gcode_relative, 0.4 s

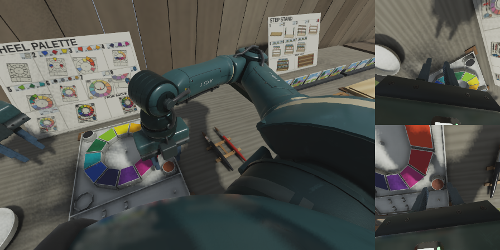R 276 -129 57, 0 0 -100, -19 -98 0, 47. L 505 140 87, -2 -10 -100, 45 -89 8, 30. Base. Head -39 46. Camera 92 -51 390, 54 -44 -72, -63 -78 0

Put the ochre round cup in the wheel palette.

T2 G91 G1 X-28.9 Y56.6 Z3.7 A-4.1 B-1.3 C-14.7 S29.7
